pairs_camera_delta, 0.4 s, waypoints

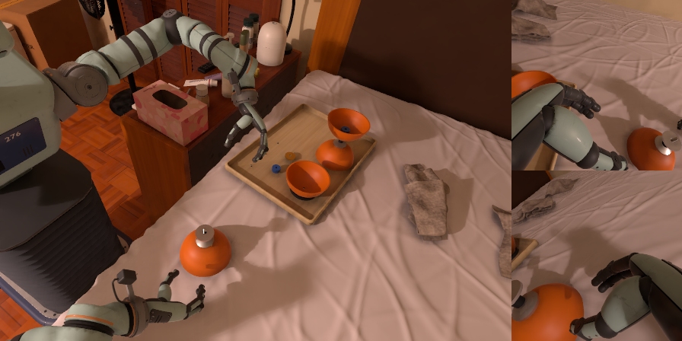R -143 235 629, 16 -32 93, 83 56 4, 48, tips 13 9 105, 17 70 105, 3 70 105. L -32 -48 721, -46 89 -6, -87 -46 -14, 63, tips 13 -2 105, 18 -77 106, 3 -77 105. Base. Camera 687, 9 -67 -74

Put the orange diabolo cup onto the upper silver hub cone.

R: position x=+1 y=-1 z=+0 rotation rx=-0.4 ry=+0.0 rz=+0.1 grip=-1 thumb thumb_x=+0 thumb_y=+1 thumb_z=+0 index index_x=+0 index_y=+1 index_z=+1 middle middle_x=+0 middle_y=+0 middle_z=+0 | L: position x=+22 y=+3 z=+18 rotation rx=+10.0 ry=+5.8 rz=-8.5 grip=-8 thumb thumb_x=+0 thumb_y=-4 thumb_z=+0 index index_x=+0 index_y=+3 index_z=+0 middle middle_x=+0 middle_y=+3 middle_z=+0 | base forward=+0 left=+0 turn_left=+0.0
